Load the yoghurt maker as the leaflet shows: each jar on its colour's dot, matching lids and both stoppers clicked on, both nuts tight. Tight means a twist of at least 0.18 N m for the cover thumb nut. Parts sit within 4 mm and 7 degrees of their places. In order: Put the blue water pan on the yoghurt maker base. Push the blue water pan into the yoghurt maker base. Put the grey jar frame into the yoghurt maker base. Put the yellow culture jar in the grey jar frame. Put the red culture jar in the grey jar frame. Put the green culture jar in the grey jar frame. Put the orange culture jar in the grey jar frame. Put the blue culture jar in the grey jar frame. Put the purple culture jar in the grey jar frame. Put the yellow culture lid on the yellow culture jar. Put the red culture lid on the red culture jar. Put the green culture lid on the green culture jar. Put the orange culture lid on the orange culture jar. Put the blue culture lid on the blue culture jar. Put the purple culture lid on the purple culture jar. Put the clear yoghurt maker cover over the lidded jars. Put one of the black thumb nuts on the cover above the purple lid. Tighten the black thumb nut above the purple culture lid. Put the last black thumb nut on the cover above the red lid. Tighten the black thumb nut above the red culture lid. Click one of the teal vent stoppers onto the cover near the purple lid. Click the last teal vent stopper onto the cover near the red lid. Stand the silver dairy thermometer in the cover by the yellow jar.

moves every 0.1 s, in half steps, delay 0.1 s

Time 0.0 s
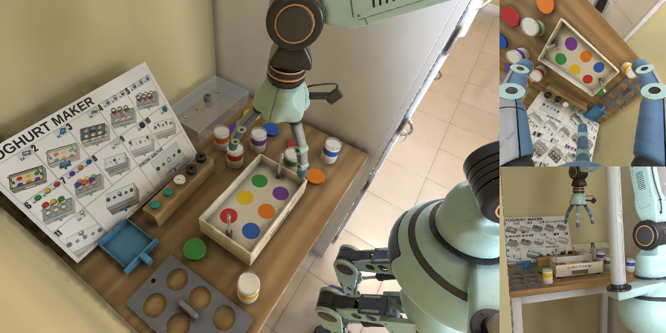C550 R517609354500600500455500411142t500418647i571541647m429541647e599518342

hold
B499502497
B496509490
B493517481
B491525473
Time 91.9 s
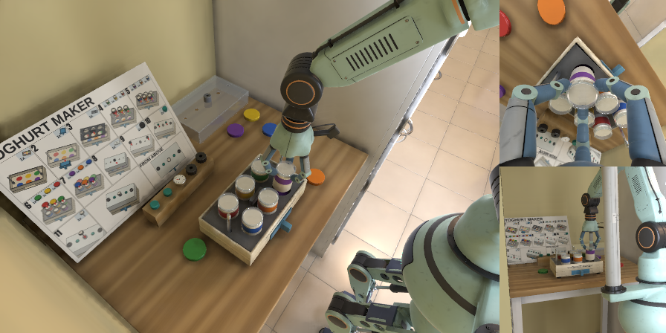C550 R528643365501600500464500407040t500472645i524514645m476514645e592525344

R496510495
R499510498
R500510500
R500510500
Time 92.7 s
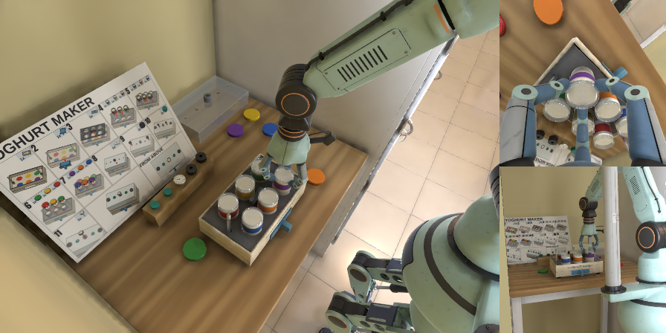C550 R528648365503600501464502407040t500471645i524514645m475514645e588527345

R500510500
R500510500
R500510500
R500510500
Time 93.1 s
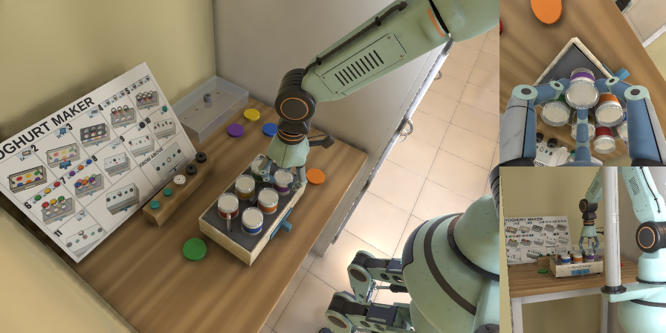C550 R528650365503600501464502407040t500471645i524514645m475514645e587528345

hold
hold
Rt500529486i467480478m535479477
Rt500514495i483489492m518489492
R500498500t500499500i500500501m500500501
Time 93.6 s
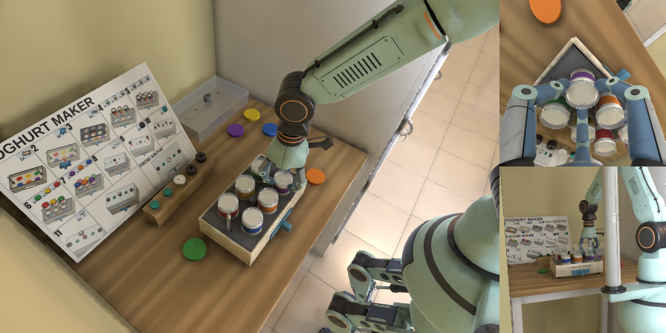C550 R528651365503600501464502407040t500471645i524514645m475514645e586528345

R500496500t500498500i502501500m498501500
R500490500t500496500i503502500m497502500
R500478500i503502499m497502499
R500464500
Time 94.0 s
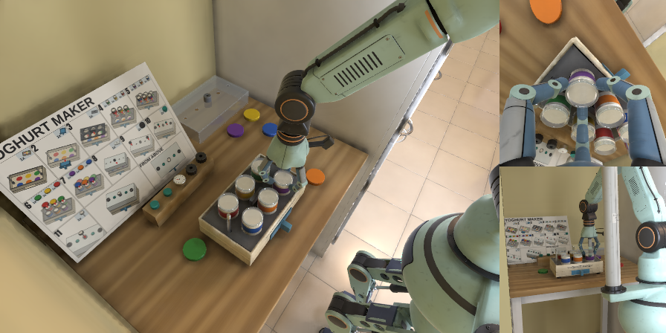C550 R528650365503600501464502407046t500468646i526515646m473515646e587528345

R501448502499506498500t500498500i503502500m497502500
R498438507499512498500t500498501i503502501
R485442531500522500500t500498501i503502501m498502501
R473460557501534502500
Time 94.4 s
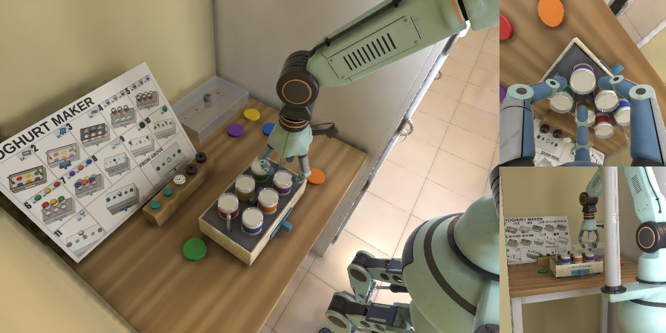C550 R528640365503600501460502409053t500465646i530517646m470517646e592525343

R465494579501544502500t500499500
R461524590501552502500t500494500i505503500m495503500
R462538595501558502500t500493500i506503500m494503500
R467542597501560502500
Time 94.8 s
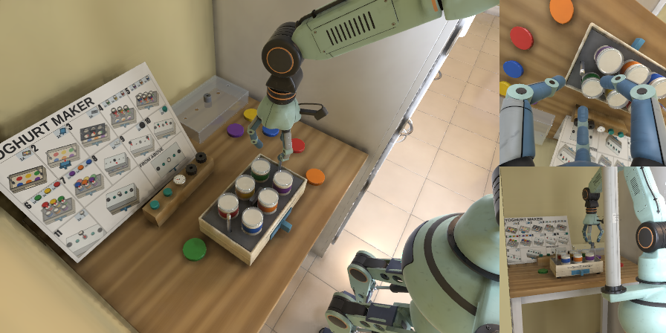C550 R521637381503600500433502426059t500462647i532519646m468519647e587529350

R469544600501566502500
R473544599503568503500
R476546599503568503500
R480546601503568503500
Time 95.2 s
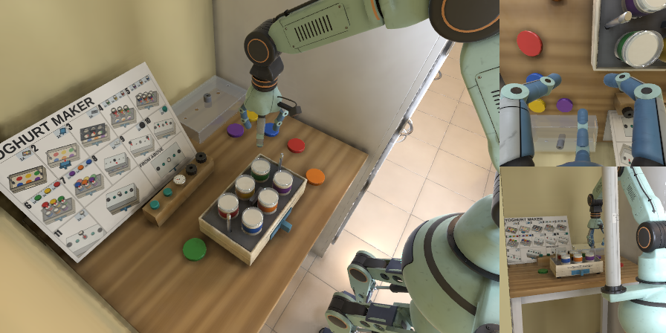C550 R514646402502600499406502466069t500457647i537521646m463521647e577541362

R483544601503566503500
R486544601503564503500
R490544603501562502500
R495544602501556502500
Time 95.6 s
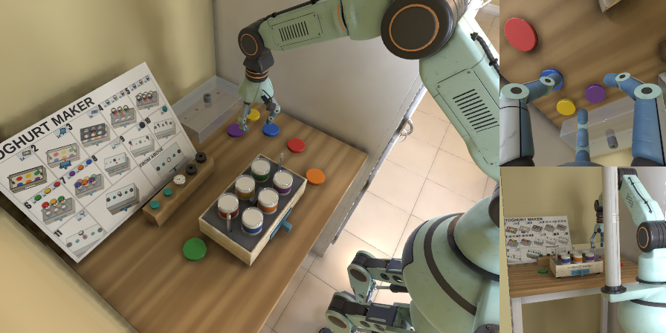C550 R511654422501600499400501510070t500457647i537521646m463521647e570556375

R499544601501550502500
R500540592501544502500
R500530571503532503500
R502520546504518502500
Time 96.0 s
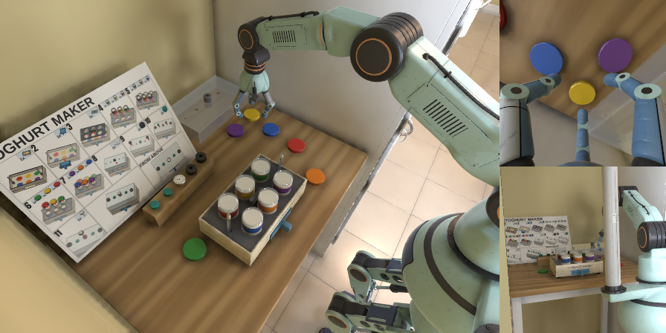C550 R510665446501600499415501552070t500457647i537521646m463521647e568577387

R501510523503508500500
hold
hold
hold
